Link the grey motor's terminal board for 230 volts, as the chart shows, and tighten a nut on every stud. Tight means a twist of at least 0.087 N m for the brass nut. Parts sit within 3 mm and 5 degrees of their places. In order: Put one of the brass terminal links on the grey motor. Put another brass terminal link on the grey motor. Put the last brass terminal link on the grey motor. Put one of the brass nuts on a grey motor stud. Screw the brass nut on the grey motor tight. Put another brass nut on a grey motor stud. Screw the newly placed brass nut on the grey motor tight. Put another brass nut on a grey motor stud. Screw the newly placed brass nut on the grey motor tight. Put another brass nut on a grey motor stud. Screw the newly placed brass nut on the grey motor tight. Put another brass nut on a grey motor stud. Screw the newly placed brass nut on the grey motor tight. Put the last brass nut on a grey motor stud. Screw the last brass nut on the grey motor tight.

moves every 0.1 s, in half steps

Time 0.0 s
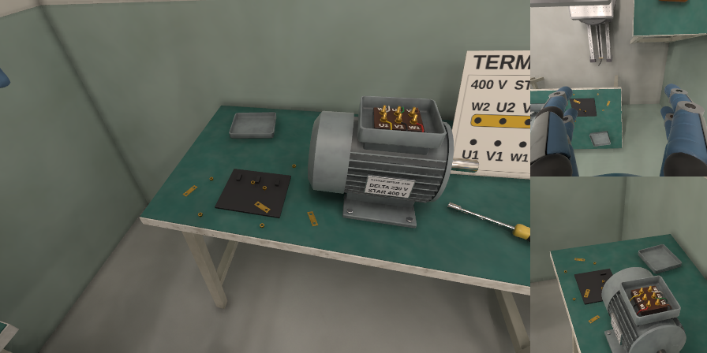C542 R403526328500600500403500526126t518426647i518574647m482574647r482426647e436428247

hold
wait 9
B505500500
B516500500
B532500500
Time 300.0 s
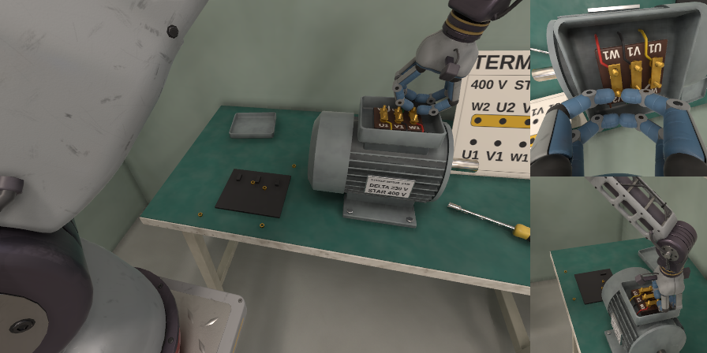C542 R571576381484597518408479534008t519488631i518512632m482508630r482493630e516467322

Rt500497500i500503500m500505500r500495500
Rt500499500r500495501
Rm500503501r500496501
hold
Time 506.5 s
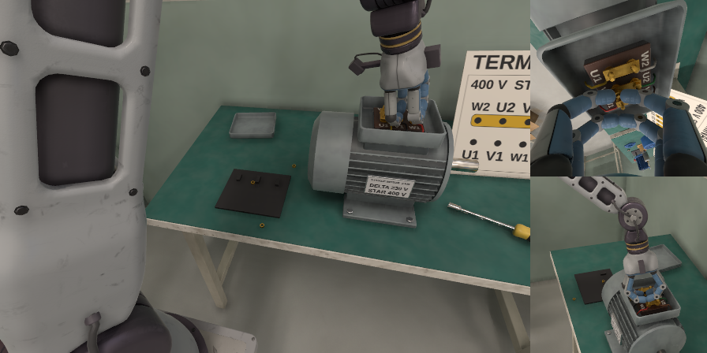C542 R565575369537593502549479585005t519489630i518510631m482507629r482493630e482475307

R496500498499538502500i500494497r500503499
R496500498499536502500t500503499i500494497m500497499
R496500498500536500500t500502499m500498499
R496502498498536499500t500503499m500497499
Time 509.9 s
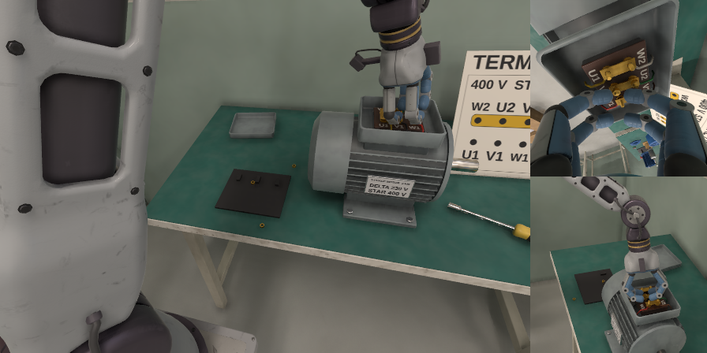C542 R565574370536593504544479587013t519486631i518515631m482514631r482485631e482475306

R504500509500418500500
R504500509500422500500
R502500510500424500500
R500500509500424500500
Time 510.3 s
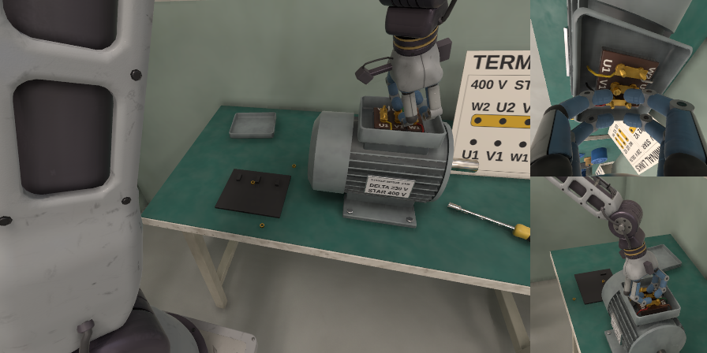C542 R566574372528593523489479597013t519486631i518515631m482514631r482485631e483474302

R499500511503424499500
R497500510503426499500
R497500510500428500500
R497502505500444500500
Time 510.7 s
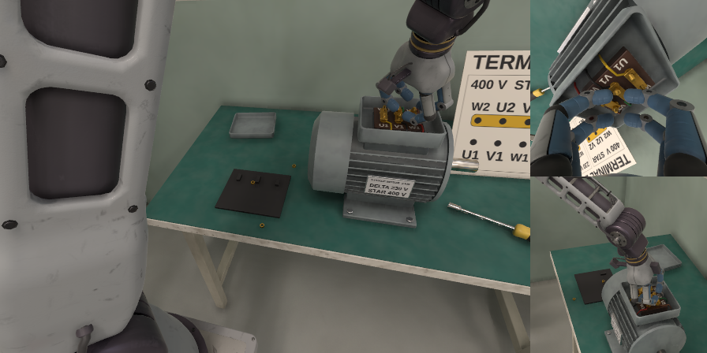C542 R565573375512593535440479577013t519486631i518515631m482514631r482485631e488476302

R498508504500466500500
R497506501500484500500
hold
hold
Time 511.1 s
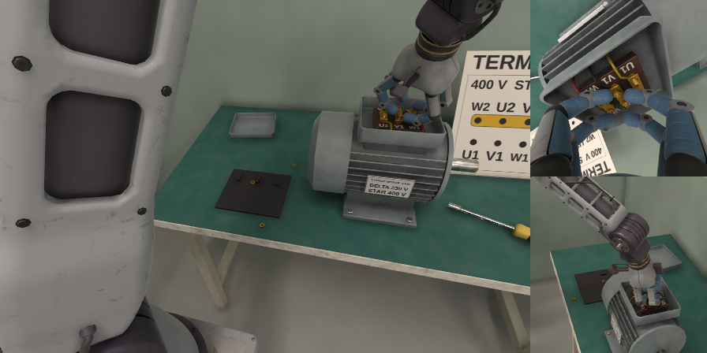C542 R564575375507593537428479567013t519486631i518515631m482514631r482485631e490477302

Rt500501500i500499499m500499500r500501500
Rt500505500i500495499m500496500r500504500
R502502501t500505500i500494500m500495500r500505500
Rt500505500i500495500m500495500r500505500
R500500500t500499500i500495500m500495500r500505500
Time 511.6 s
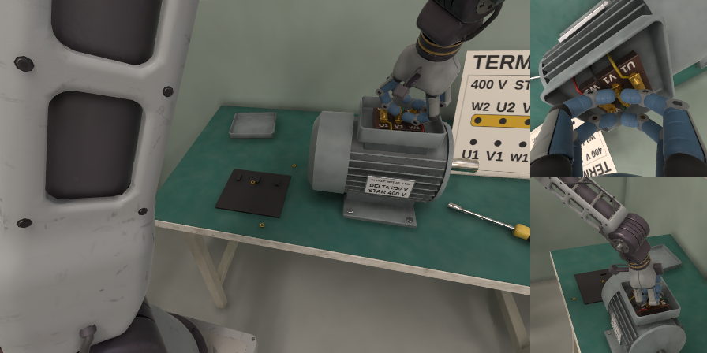C542 R565575375507593537428479567005t519489631i518510631m482510631r482490631e490477302

R500500500i500500499m500495500r500505500
Ri500500499m500495500r500505500
Rt500503498i500496497m500498498r500502498
Rt500505497i500493497m500496496r500504496
Rt500504498i500494498m500498497r500503497
Rt500503499i500495498m500498499r500502499
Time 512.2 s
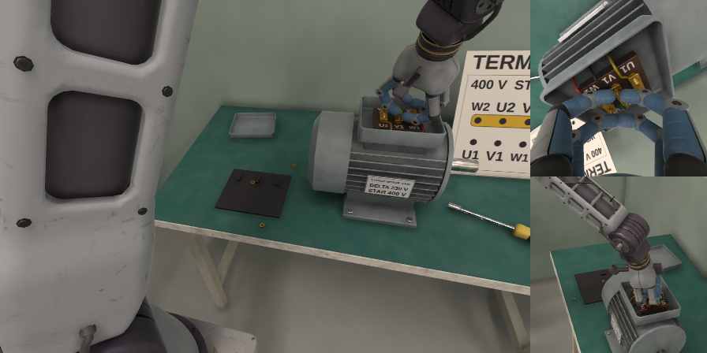C542 R564575375507593537429479567005t519489631i518510631m482507630r482494630e490477302

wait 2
R500500500500504500500m500498499
R501500498500512500500
R501500498500520500500
R501500498500528500500
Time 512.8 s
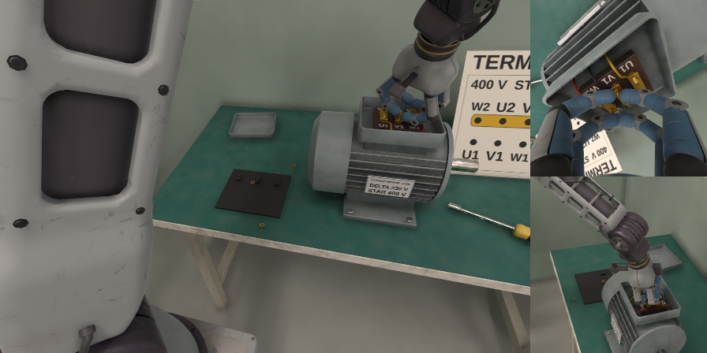C542 R565575375509593536434479572005t519489631i518510631m482507630r482493630e489476302

R502500496500534500500
R502500496500536500500
R502502496500538500500
R502502496500538500500
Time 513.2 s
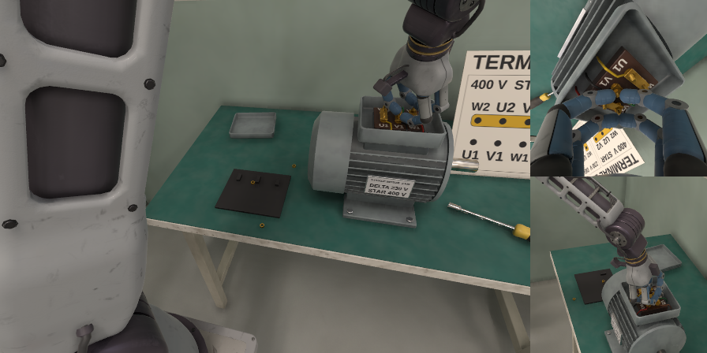C542 R565575374519593532455479587005t519489631i518510631m482507630r482493630e486475302

R502502496500536500500
R500502496500536500500
R499502497500538500500i500494497m500497499
R499502497500538500500t500504498m500497498r500503498
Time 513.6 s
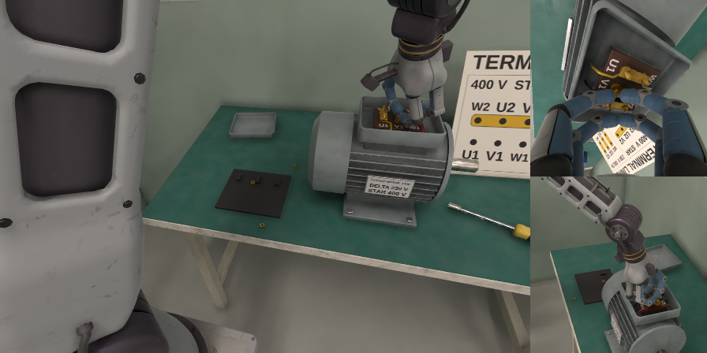C542 R566575373527593526481478596005t519489631i518509631m482507630r482493630e484474302

R500500496500536500500i500493496m500496498r500504498
R500500496500536500500
R498500495499538502500i500494496m500497498r500503498
R498500495499538502500i500495497m500498499r500502499
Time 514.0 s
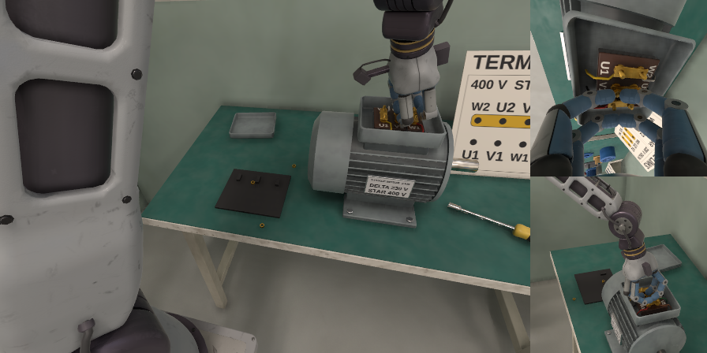C542 R566575371532593518508479597005t519489631i518509631m482506630r482494630e483474303

R497500496500538500500i500494496m500497498
R497500496500536500500i500494497m500498499
R497500496500536500500m500497498r500503498
R497500496500538500500i500493496
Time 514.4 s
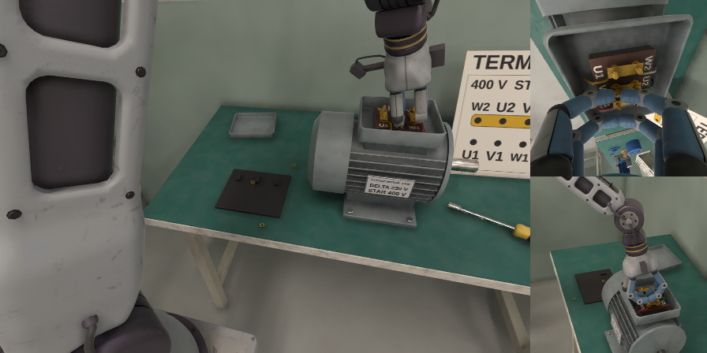C542 R566575370536593509534479592005t519489631i518510631m482506630r482494630e482475305

R496500498500538500500i500494496
R496500498499536502500i500493496
R496500498499536502500
R496500498500538500500
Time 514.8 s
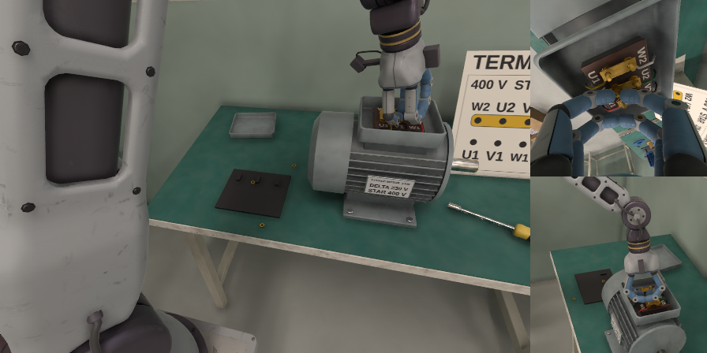C542 R565575369536593498557479579005t519489631i518509631m482506629r482494629e483476308

R496500498500538500500
R494502499500536500500
R494502499500536500500
R494502499499538502500
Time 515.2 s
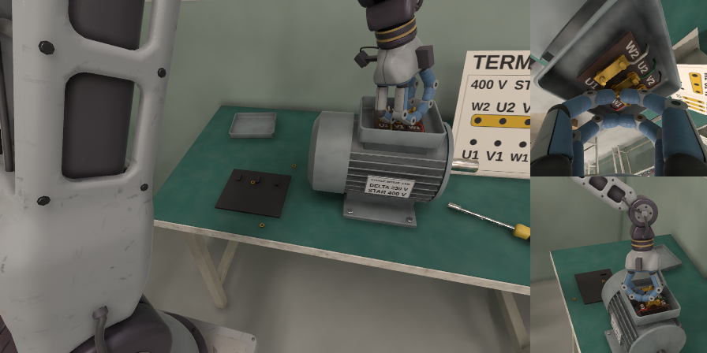C542 R564575368535593488577479561005t519489631i518509631m482506629r482494629e484478311

R496500500499538502500
R496500500500536500500
R494500499500534500500
R496500500500530500500
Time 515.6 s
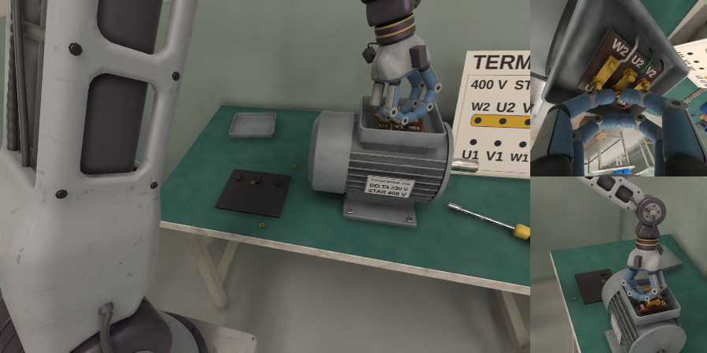C542 R563575367530593479590479538005t519489631i518510631m482506629r482494629e486480315

R496500500499522502500
hold
R499502502500504500500
hold
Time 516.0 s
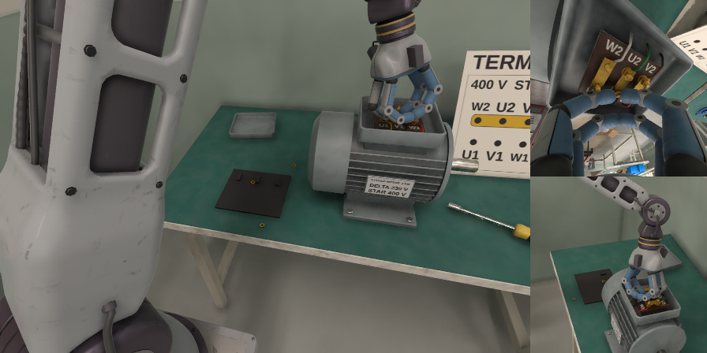C542 R563575367527593476594480528004t519489631i518510632m482506629r482494629e487481316

hold
R500500500
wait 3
Rt500502499i500494496
Rt500501500i500498499m500499500r500501500
Rt500499500i500501500m500501500r500499500
hold
Rt500498500i500502500m500501500r500499500
Rt500498500m500501500r500499500
Rt500497500i500504500m500503500r500497500
Rt500496500i500504500m500504500r500496500
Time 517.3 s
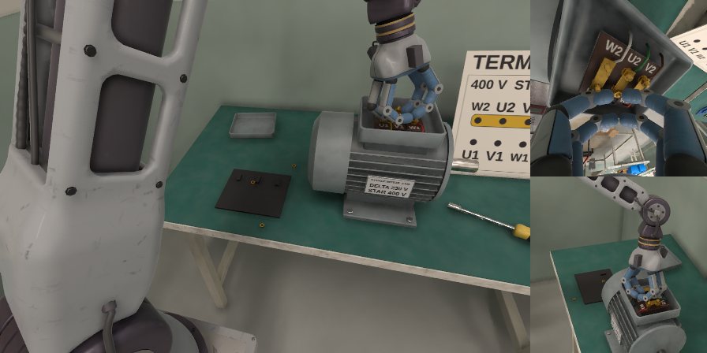C542 R562575367527593476594480528011t519486631i518513632m482509630r482491630e487481316

Rt500498500m500505500r500495500
Ri500501499m500504500
Rt500501500m500503501r500497501
R500498500500494500500
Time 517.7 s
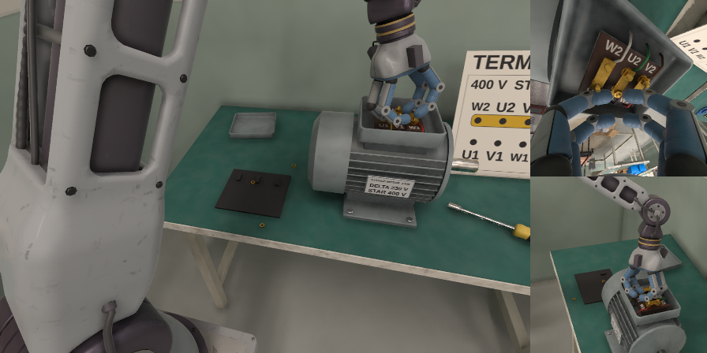C542 R562575367527593476594480528014t519485631i518514631m482513630r482487630e487481316

R502494501500484500500
R505494503500460500500m500501500
R508500502500438500500
R510500503500420500500
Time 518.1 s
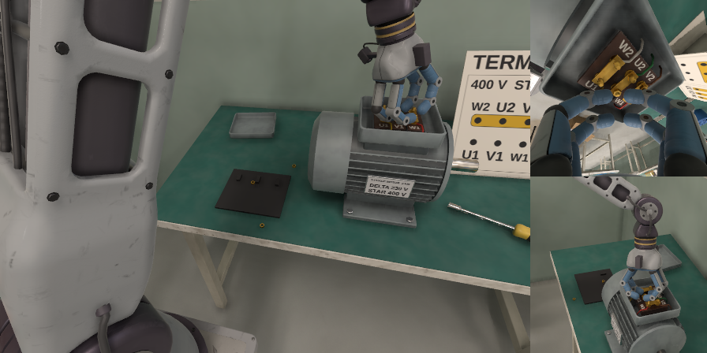C542 R564574368534593487578480559013t519485631i518514631m482514631r482486631e485479313

R511500506503410499500
R510498507503408499500
R507498508501412498500
R504500509500418500500
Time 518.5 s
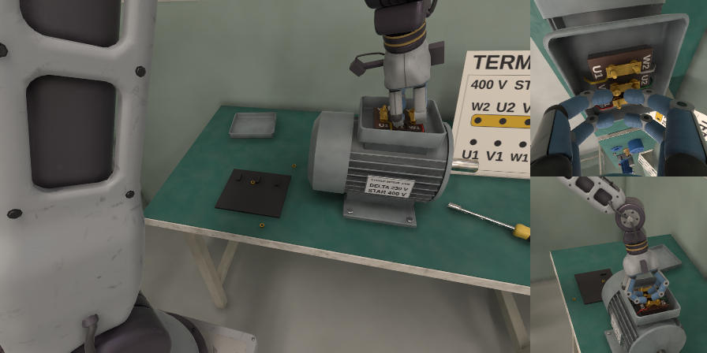C542 R566574371535593511526479594013t519485631i518514631m482514630r482486631e482475305

R504500509500422500500
R502500508501424498500
R500500509501424498500
R500500509500426500500
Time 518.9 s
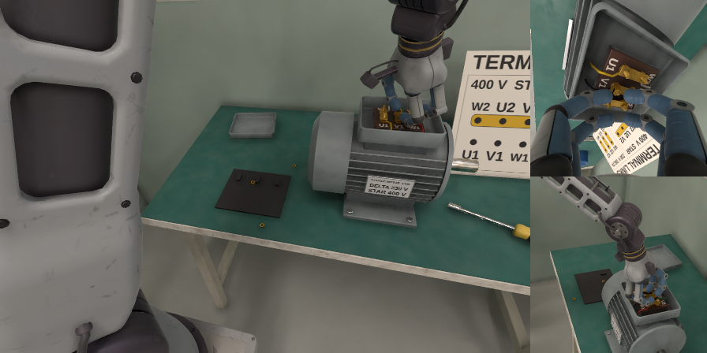C542 R566574373524593528471479593013t519485631i518514631m482514630r482486631e484474302

R500500509500426500500
R498500508500426500500
R497502505500438500500
R497508505500462500500
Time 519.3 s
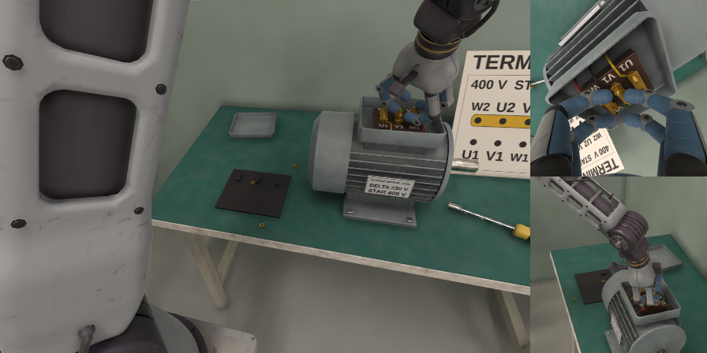C542 R565574375508593536432479570013t519485631i518514631m482514630r482486631e489476302

R499508502502482501500
hold
hold
hold
R499500502t500504500i500496500m500497500r500504500
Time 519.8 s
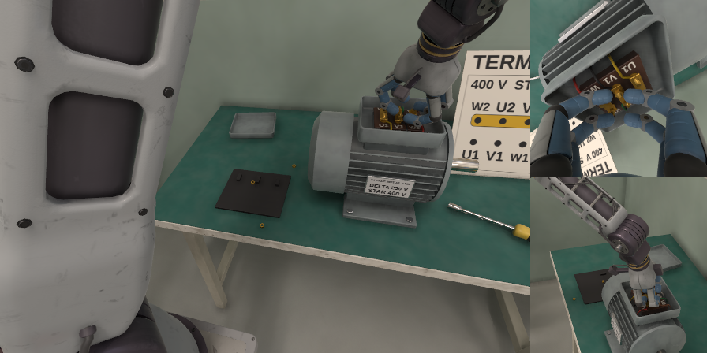C542 R565575375506593537429478567013t519485631i518514631m482514630r482486631e491477302

R497500501t500505500i500495500m500495500r500505500
Rt500501500i500495500r500505500
Rt500500499i500495500m500495500r500505500
Ri500500499m500495500r500505500
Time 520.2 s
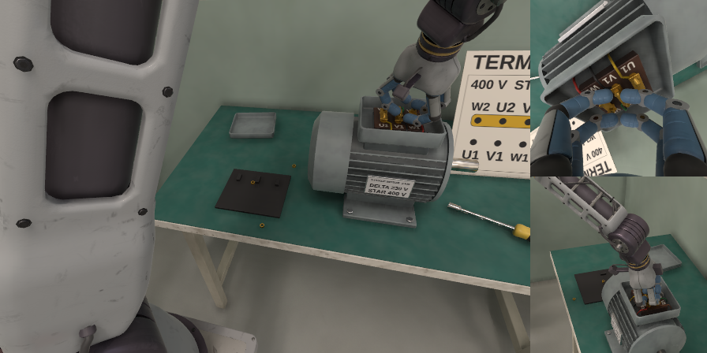C542 R565575375506593537429478567009t519485632i518510631m482509631r482492631e490477302

Rm500495500r500505500
Rt500503498i500498499m500499499r500501499
Rt500505497i500494498m500497497r500504497
Rm500496496r500504496
Rt500505497i500493497
Rm500497498
R500500500500510500500
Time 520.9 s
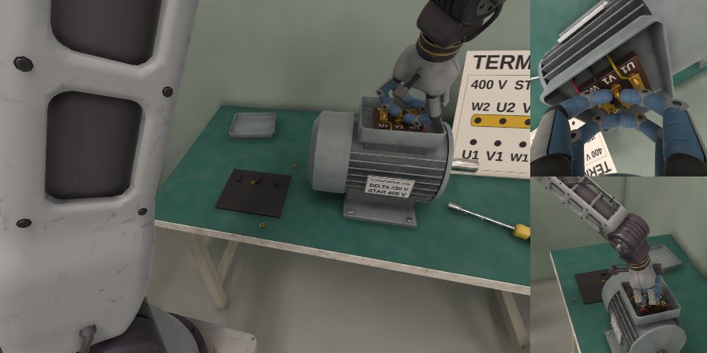C542 R564575375506593537429478567009t519485632i518510631m482507629r482494629e490477302

R501500498500520500500
R501500498500528500500
R502500496500534500500i500494497
R500500496500538500500
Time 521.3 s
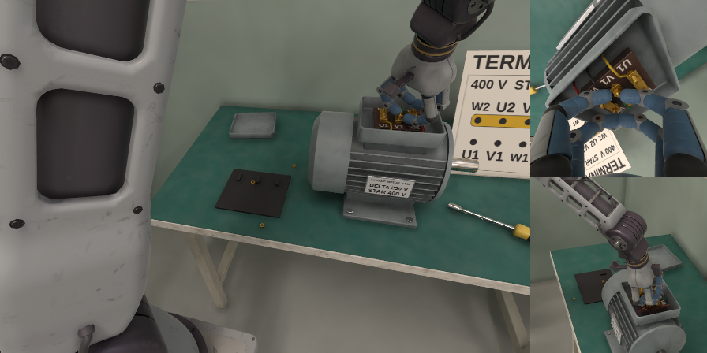C542 R565575375513593535442478579009t518485632i518510631m482507629r482494629e488476302

R500500496500538500500
R498500495500538500500
R497500494499538502500
R495500493499538502500
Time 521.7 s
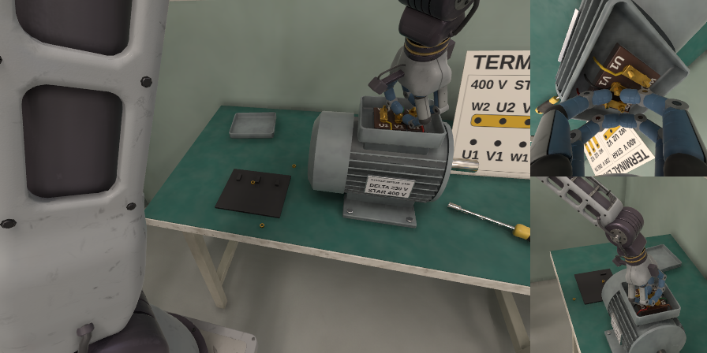C542 R567575374523593530466478591009t518485632i518510631m482507629r482494629e486475302

R499500502500488500500
hold
hold
Rt500503499i500494497m500496498r500504498
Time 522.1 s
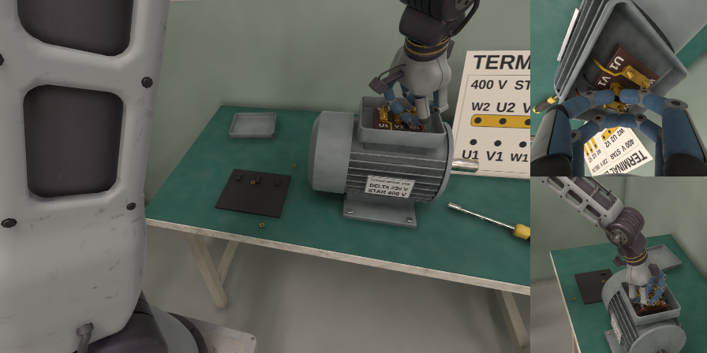C542 R566575374521593531461478589005t518488630i518509631m482507629r482494629e486475302

Rt500504499
hold
Rt500502499i500496498m500498499r500502499
Rt500500499i500499500m500499500r500501500
Rt500499500i500500499m500501500r500499500
Rt500498500i500501500
Rm500501499r500499499
Rt500498500i500502500m500502500r500499500
